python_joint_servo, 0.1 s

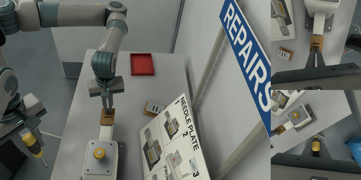R joints 98 36 -74 135 -70 100 -53, 397 -139 292, 0 0 -100, -42 -91 0, 29. L joints 79 40 -83 123 82 -95 21, 498 162 122, 0 0 -100, -88 -48 0, 8. Torso joints 667. Base. Camera 724 -343 870, -15 64 -75, 96 27 4
right.servo_j([1.718, 0.634, -1.288, 2.363, -1.224, 1.741, -0.928])
right.gripper.move(0.029)
left.servo_j([1.381, 0.697, -1.448, 2.144, 1.440, -1.650, 0.360])
left.gripper.move(0.008)
torso.move(0.667)
base.move(0.000, 0.000, 0.000)

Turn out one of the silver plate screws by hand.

right.gripper.move(0.000)
left.servo_j([1.357, 0.695, -1.417, 2.141, 1.434, -1.674, 0.895])
left.gripper.move(0.006)
